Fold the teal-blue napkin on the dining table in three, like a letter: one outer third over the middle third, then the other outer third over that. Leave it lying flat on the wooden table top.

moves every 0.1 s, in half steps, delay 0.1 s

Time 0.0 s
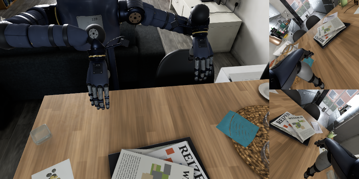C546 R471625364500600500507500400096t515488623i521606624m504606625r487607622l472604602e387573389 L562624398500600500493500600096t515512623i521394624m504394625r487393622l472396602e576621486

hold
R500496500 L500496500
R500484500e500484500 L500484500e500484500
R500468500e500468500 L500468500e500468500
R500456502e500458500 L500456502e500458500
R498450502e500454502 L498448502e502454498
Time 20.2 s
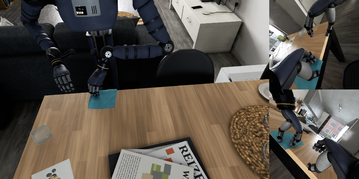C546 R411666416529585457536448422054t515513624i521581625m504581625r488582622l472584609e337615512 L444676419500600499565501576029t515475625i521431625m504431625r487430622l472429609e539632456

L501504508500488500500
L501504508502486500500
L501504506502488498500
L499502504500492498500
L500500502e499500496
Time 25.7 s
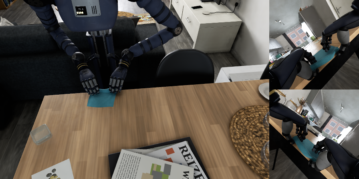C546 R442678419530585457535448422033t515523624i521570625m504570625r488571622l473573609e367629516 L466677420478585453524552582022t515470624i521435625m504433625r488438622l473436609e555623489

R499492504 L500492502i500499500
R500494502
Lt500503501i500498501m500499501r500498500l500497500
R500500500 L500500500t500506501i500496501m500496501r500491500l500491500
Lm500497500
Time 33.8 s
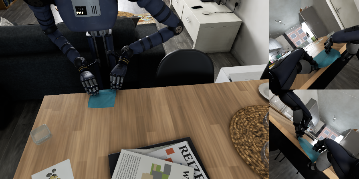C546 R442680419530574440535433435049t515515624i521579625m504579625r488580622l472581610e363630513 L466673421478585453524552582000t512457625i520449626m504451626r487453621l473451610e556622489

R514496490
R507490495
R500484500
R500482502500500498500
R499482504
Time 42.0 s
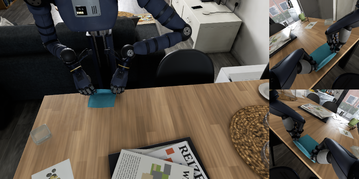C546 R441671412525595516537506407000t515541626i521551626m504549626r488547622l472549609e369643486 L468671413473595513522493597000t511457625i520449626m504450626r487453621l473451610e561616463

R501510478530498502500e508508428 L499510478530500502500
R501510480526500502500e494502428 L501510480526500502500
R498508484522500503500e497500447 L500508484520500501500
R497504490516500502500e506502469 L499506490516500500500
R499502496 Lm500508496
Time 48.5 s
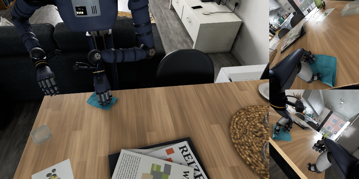C546 R394664409528588463536454419053t515513624i521581625m504581625r487582622l472584609e328608508 L452676403500600500483500599045t516483624i521423625m504423625r487422621l473420609e516644465

L502506500500592500500t498501501
L504506503502592500500t497501501
L504506503502590500500i500499500
L504506501500590500500t497502500
L504506499500592502500
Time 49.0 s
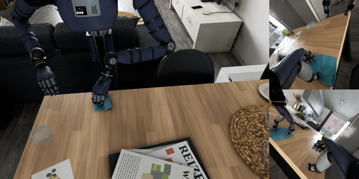C546 R394664409528588463536454419053t515513624i521581625m504581625r487582622l472584609e328608508 L452676403501600501557499582045t516483625i521423625m504423625r487422621l473420609e540631454

L504504499502592502500
L504504499502590500500t498501500
L504506499502590500500
L502506498502590502500i500500501
L502504500502590500500
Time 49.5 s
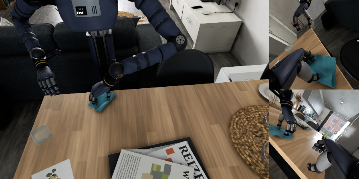C546 R394664409528588463536454419053t515513624i521581625m504581625r487582622l472584609e328608508 L453676403501600500600499501047t514484625i521422625m504423625r487422621l473420609e548613433

L502504500502590500500
L502506500502588500500t501499500i501501500
L502506500502578500500
L502504502500560498500
L502504502500538498500t500499500
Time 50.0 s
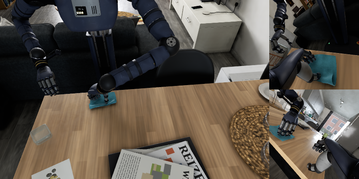C546 R394664409528588463536454419053t515513624i521581625m504581625r487582622l472584609e328608508 L453676403500600500576500435047t515484625i521423626m504423625r487422621l473420609e536608419

L502504500502518500500
hold
hold
Lt499500499
L500506502
L499506506500498500500
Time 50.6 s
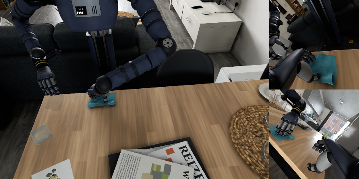C546 R394664409528588463536454419053t515513624i521581625m504581625r487582622l472584609e328608508 L453676403500600500563500422046t515484624i521423626m504423625r487422621l473420609e532608416

L500506514500496500500i499499500
L501506524500496500500
L500506530500494498500t500499501i500497500
L500506532500494498500i500496500
L500506530500496500500
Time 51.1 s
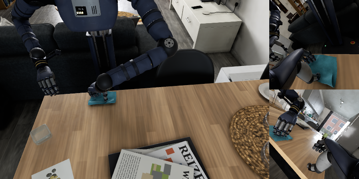C546 R394664409528588463536454419053t515513624i521581625m504581625r487582622l472584609e328608508 L452676407500600500566500425046t514484624i520425625m504423625r487422621l473420609e534608418

L501506524500496500500
L502506516t502497500
L501504510t503497500i501499500
Lt503497500
hold
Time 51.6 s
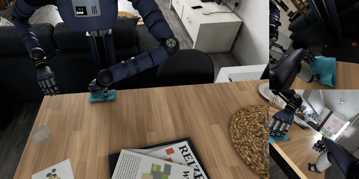C546 R394664409528588463536454419053t515513624i521581625m504581625r487582622l472584609e328608508 L452676413500600500568500427047t514484624i521422625m504423625r487422621l473420609e537609420

hold
Lt502498500i500501500
L502504502
L501504508
L501506510
L501504508
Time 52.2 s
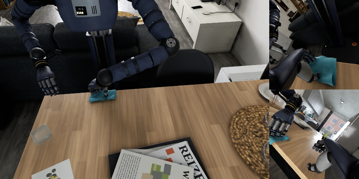C546 R394664409528588463536454419053t515513624i521581625m504581625r487582622l472584609e328608508 L452676413500600500568500427046t515483624i521422625m504423625r487422621l473420609e537609420

L501500504
L502488502
L502476500
L500468500t499501500
L502470500500494502500t499508500i500494500m500494500r500494500l500495500
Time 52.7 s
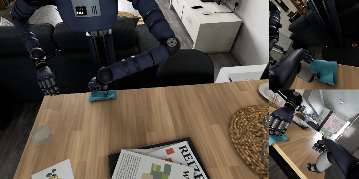C546 R394664409528588463536454419053t515513624i521581625m504581625r487582622l472584609e328608508 L452673414500600500568500427045t516482625i521422625m504423625r487422621l473420609e538608420

L506480501499480506500
L512488502498462512500l500495500e553494538
R502500500 L520488503497442520500e576494565
L525486506496430526500
L527490510496426528500
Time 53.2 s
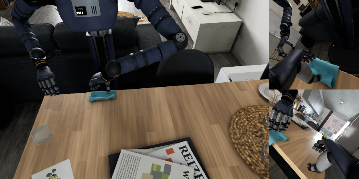C546 R394664408529588463536454419053t515513624i521581625m504581625r487582622l472584609e328608508 L454668414492600498586506449058t515490625i521417625m504417625r487417621l472414609e549606428

R506500503t500498500i500503500m500502500r500502500l500502500 L524494513496426526500
R518502504 L520498515497432524500
R529504508498500500500 L518500517497438522500
R541506514496500499500 L516502518497444520500
R550508515 L514504516497448520500e502532613
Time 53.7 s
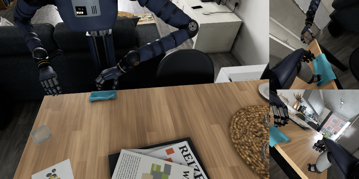C546 R398664410529588462536454419057t515511624i521583625m504583625r487584622l472586609e331610509 L460666417475595483595527512058t515490625i521417625m504417625r487417621l472414609e566607457

R556508516496500499500 L512506516498450518500e488536615
R556508516496500499500 L510508514498452516500e473540625
R554510518498500500500 L508510513496450516500e455540635
R554508518496500499500 L508510515496450516500e436538643
R558508518 L506514515498446516500e403538658
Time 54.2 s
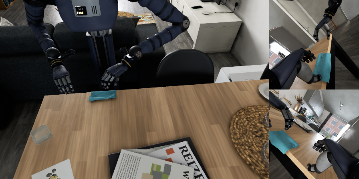C546 R411666413529587460536451420057t515511624i521584625m504583625r487584622l472586609e345619516 L462666420470591470577542549058t515490625i521417625m504417625r487417621l472414609e561616490

R566512521496500499500 L504518515498440518500e359532672
R572512522494500499500 L502522514498440518500e328516666
R577512525 L502520512498450514500e324498633
R576512523496498499500 L501516508499464508500e357488587
R560508516496498499500 L501510504499482504500e422492540
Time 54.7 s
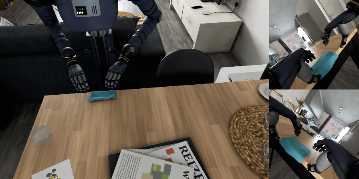C546 R432669420529585456535448423057t515511624i521584625m504583625r487584622l472586609e366623524 L464670424475584452531554578058t515490625i521417625m504417625r487417621l472414609e525622530

R539506509498500500500 L500506500e474498511
R518504504
hold
R498500500
hold
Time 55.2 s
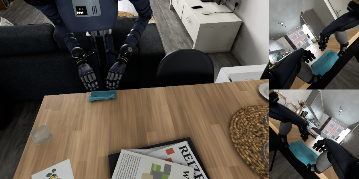C546 R441671422529584454536446424057t515511624i521584625m504583625r487584622l472586609e376622527 L464671424477583450524555580058t515490625i521417625m504417625r487417621l472414609e515621535

R500502498498500498500t500496500i500503500m500504500r500503500l501502500 L500502498t500503500i500497500m500496500r500496500l500498500
R503510496492500497500 L497508495494498499500
R501520496486500498500r500503500l500502500 L493516495488498498500l500498500
R498526498484500498500 L494524497484500498500
R498528498484500500500 L498528498484500498500
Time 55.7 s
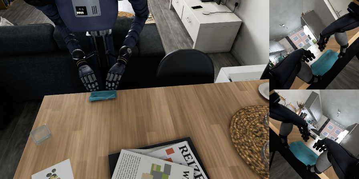C546 R442673421530581449535441427064t515507624i521586625m504587625r487587622l472589609e379623527 L463673423478581446524558578064t515492625i521414625m504413625r487413621l472411609e508621537

R501524494484500500500 L501526494486500498500
R504520488488500498500 L502520488488500498500
R503514480494500499500 L502512482
R501506478 L501506478498500500500
R500500484 L502500482
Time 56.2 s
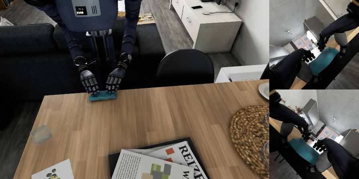C546 R442679418531574440534432435064t515507624i521586625m504587625r487587622l472589609e385625525 L463679420480575437525567570064t515493625i521414625m504413625r487413621l472411609e494623536

R501496490 L502494488
R501488496 L501488496
R500482500 L500484500
R500482502 L499482504
R499484504 L499482504
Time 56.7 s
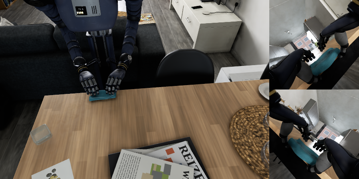C546 R442677416531574440534432435064t515507624i521586625m504587625r487587622l472589609e383626524 L464677418480575437525567570064t515493625i521414625m504413625r487413621l472411609e497624534

R499482504 L500484502
R500482502 L500484502
R500484500 L500484502
R500488500 L500486500
R500494500
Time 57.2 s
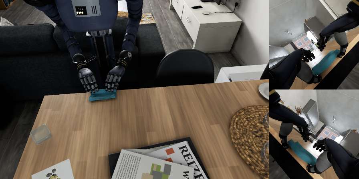C546 R442672416531574440534432435064t515507624i521586625m504587625r487587622l472589609e382625525 L464672418480575437525567570064t515493625i521414625m504413625r487413621l472411609e499622536

hold
hold
R500494502 L500496500
R500490502 L500490502500502502500
R499490504 L499488504
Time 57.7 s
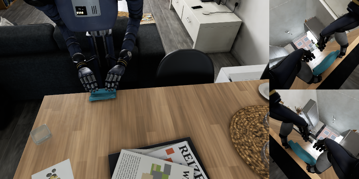C546 R442671417531574440534432435064t515507624i521586625m504587625r487587622l472589609e382624526 L464671418480575437525567570064t515493625i521414625m504413625r487413621l472411609e500622536

R499490504 L500488502
R500492502 L500494502498500500500
L500498500
hold
hold
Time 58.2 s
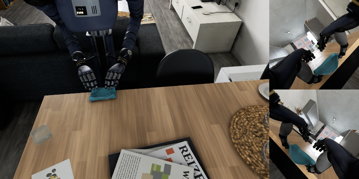C546 R442668417531574440534432435064t515507624i521586625m504587625r487587622l472589609e381623527 L463669419479574436525567570064t515493625i521414625m504413625r487413621l472411609e501621537

R501504494500500502500 L501502496
R501506490 L501506492
R501508490 L499506492
R501508492502502500500 L499506492
hold
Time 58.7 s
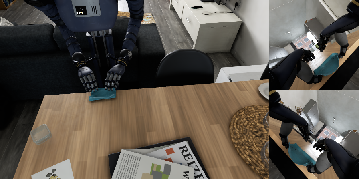C546 R442670416530574440535433435064t515507624i521586625m504587625r487587622l472589609e381625525 L464670417479574436525567570064t515493625i521414625m504413625r487413621l472411609e501623536

hold
hold
R500500500498498500500t500504500i500498500m500499500r500493500l500494500 L502500500t500498500i500502500m500501500r500506500l500506500
R498498500t500508500i499496500m500498500 Lt500493500i500504500m500502500
R498500502t500505500i500495500m500495500r500496500l500497499 L502500502t500495500i500505500m500505500l500503499
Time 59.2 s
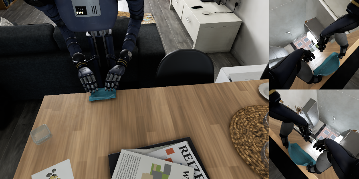C546 R442670415530574440535433435064t515508624i521586625m504587625r487586622l472587610e382625525 L464670417479574436525567570064t515492625i521414625m504413625r487414621l472413610e502623535

Rt500501500i500499500m500499500r500499500l500499499 L502500502m500505500
Rt500504500i500497500m500499500r500497500l500497500 Lt500497500i500503500m500501500r500504500l500503500
Rt500502500i500497500m500497500r500498500l500498500 Lt500492499i500505500m500501500r500505500l500505500
R498502502t500502500i500496500m500495500 L502502500t499500500i500501500
R497504504t500503500i500495500m500495500r500497500l500498500 L502504502t500496500i500503500m500503500r500504500l500504500
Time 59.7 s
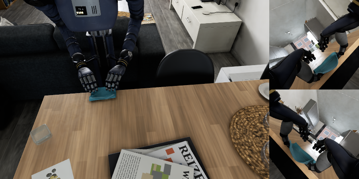C546 R442670415530574440535433435052t515515624i521580625m504583625r487579622l472581609e381625525 L464670417479574436525567570051t515485624i521421625m504418625r487422621l472420609e502623535

R497504504m500495500 L501504504t500499500r500501500l500501500
R497502504t500503500i500499500m500499500r500495500l500495500 L501504506t500496500i500505500m500505500r500502500l500502500
R497504504t500507500i500497500m500498500r500495500l500495500 L501504504m500505500r500502500
R499504504t500504500i500495500m500495500r500495500l500495500 L501504504t500496500i500505500m500505500r500504500l500504500
R499504504t500504500 L501504504t500496500m500505500
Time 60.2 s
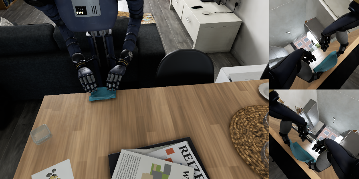C546 R441671416530574440535433435042t515519624i521576625m504577625r487574622l472576609e381624525 L465671418479574436525567570041t515481624i521426625m504423625r487426621l472424609e501622536

R497504504t500503500i500495500m500495500r500496500l500496500 L501504504t500496500i500504500m500504500r500505500l500505500
R497504504t500503500i500496500m500495500 L501504504t500496500i500504500m500504500
R497504504i500499500m500499500r500496500l501496500 L501504504t500496500i500504500m500504500r500505500l500505500
R497504504t500507499i500497500m500498500r500496500l501496500 L501504504t500496500i500504500m500504500
R497504504t500504500i500495500m500495500r500495500l500495500 L501504504t500496500i500504500m500504500r500505500l500505500
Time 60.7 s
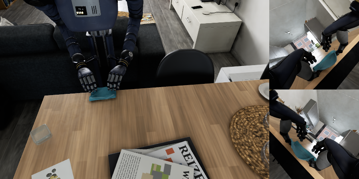C546 R441672417530574440535433435030t515524624i521568625m504570625r487568622l472570609e381624526 L465672419479574436525567570029t515475624i521432625m504430625r487432621l472430609e500622537

R497504504t500503500m500495500 L501504504t500496500i500504500m500504500r500503500
R497504504t499502501i500495500m500495500r500496500l500496500 L501504504t499495500i500505500m500504500r500505500l500505500
R499504504t499503500i500496500m500495500 L501504504t499496500m500504500r500503500
R499504504t500504500i500495500m500495500r500495500l500495500 L502504502t500495500i500505500m500504500r500505500l500504500
R497504504t500505500i500496500m500495500 L499504504t500495500m500504500
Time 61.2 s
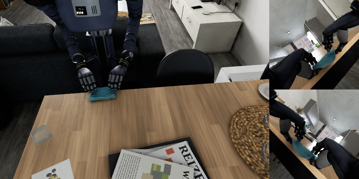C546 R440674419530574440535433435017t515530624i521562625m504563625r487562622l472564609e382623527 L465673421479574436525567570016t515468624i521439625m504437625r487439622l472437609e499621537

R497502504t500504500i500495500m500495500r500494500l500495500 L499504504t500495500i500505500m500505500r500505500l501505500
R497502504t500505500i500495500m500495500r500494500l500495500 L501504504t500495500i500505500m500505500r500505500l501505500
R497504504t500505500i500495500m500495500r500494500l500495500 L501504504t500495500i500505500m500505500r500505500l500505500
Rt500505500i500494500m500495500r500494499l500495500 L502502502t500495500i500506500m500505500r500505500l500505500
Rt500505500i500494499m500495500r500494499l501495500 Lt500495500i500505499m500505500r500505500l500505500
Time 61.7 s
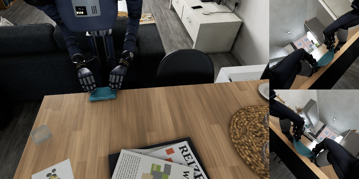C546 R439674420530574440535433435002t515537624i521554626m504555625r487553622l472556609e382623527 L466675422479574436525567570001t515461625i521446626m504444625r487446622l473444609e498621538

Rt500505500i500494498m500495500l501495500 Lt500494499i500506498m500505500r500505500l500505500
Rt500506500m500495500 Lt500493499m500505500r500504500l500504500
Rt500507499l500498500 Lt500497499i499503499m500501500
Rt501507497m500498498 Lt501492497i499505498m500502498
Rt501512496i499494498m500496498 Lt501487496i499508498m500503498
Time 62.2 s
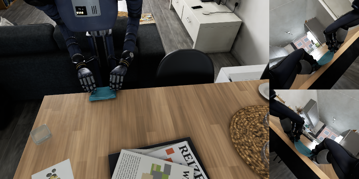C546 R439675420530574440535433435000t514540626i522551626m504549627r487547621l473549609e382623527 L466675422479574436525567570000t515460626i522448626m504449626r487453622l472451609e498621538

Rt502516494i499491497m500495497 Lt502484495i499509497m500504498
hold
Rm501496498
Ri498492497
hold
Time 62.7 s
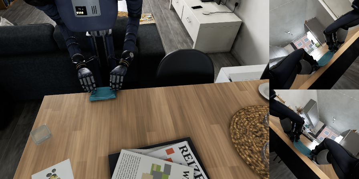C546 R439675420530574440535433435000t515541625i522550626m503549626r487547621l472549609e382623527 L466675422479574436525567570000t514459625i522448626m504449626r487453622l472451609e498621538

hold
hold
hold
hold
hold
hold
